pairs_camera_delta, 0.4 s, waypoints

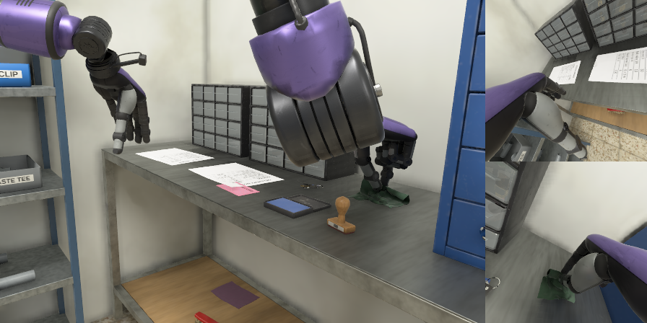R 387 58 1045, 17 94 30, 90 -27 35, 0, tips 27 71 216, 29 97 218, 12 79 110, -17 75 98, -39 74 89. L -351 -64 1175, -1 98 22, -11 21 -97, 168, tips 26 19 216, 37 -182 218, 7 -183 219, -22 -184 213, -49 -181 180. Camera 1207, 1 -98 -22

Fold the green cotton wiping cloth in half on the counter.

R: position x=-14 y=-13 z=-12 rotation rx=+3.4 ry=+6.2 rz=-8.1 grip=+1 thumb thumb_x=+1 thumb_y=+15 thumb_z=-5 index index_x=+3 index_y=-16 index_z=-6 middle middle_x=+0 middle_y=+0 middle_z=+0 ring ring_x=+0 ring_y=+0 ring_z=+0 little little_x=+1 little_y=-1 little_z=+0 | L: position x=+0 y=+0 z=+0 rotation rx=+0.1 ry=+0.0 rz=+0.0
